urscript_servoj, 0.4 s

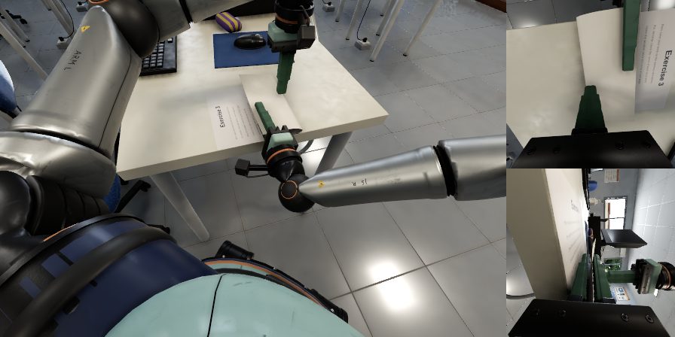R joints 98 -8 -125 103 -17 -69 -131, 443 211 761, 70 72 0, 11 -10 99, 8. L joints 101 31 -87 74 -85 101 -92, 523 191 779, 1 2 -100, -70 72 1, 0. Torso joints 76. Camera 102 35 1084, 49 27 -83, 49 -87 0
servoj([1.7160, -0.1411, -2.1820, 1.8024, -0.2919, -1.1974, -2.2912]) # right
rq_move(228) # right
servoj([1.7575, 0.5415, -1.5172, 1.2974, -1.4768, 1.7701, -1.6058]) # left
rq_move(255) # left
set_torso([0.076])

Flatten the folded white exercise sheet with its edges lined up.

servoj([1.7095, -0.1426, -2.1859, 1.7993, -0.2982, -1.2007, -2.2875]) # right
rq_move(225) # right
servoj([1.7103, 0.5488, -1.5304, 1.3356, -1.4993, 1.7213, -1.5794]) # left
rq_move(254) # left
